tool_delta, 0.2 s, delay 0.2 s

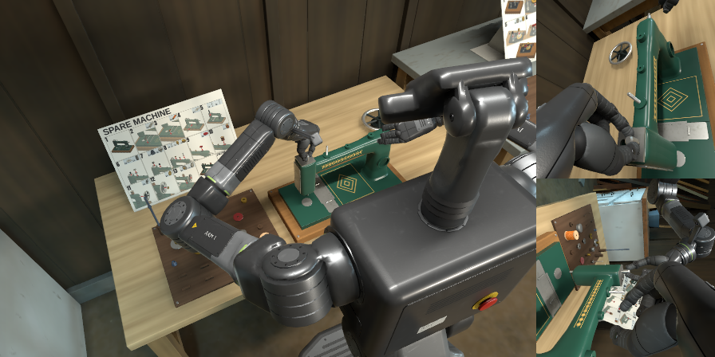R 260 755 793, -54 68 50, -78 -18 -60, 10, tips 15 29 124, 15 64 125, 6 43 75, -10 40 66, -22 39 59. L 45 776 768, 0 100 0, -62 0 -78, 1, tips 15 -35 124, 16 -57 125, 7 -45 62, -10 -43 56, -22 -42 50. Base. Camera 1036, -6 75 66, 100 8 0

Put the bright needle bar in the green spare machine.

R500500500500500500501t500500500i499501501m500500500r500500499l500500500 L499499505500500500499t500489496i502511496m500500500r500501500l501501500 B500500500
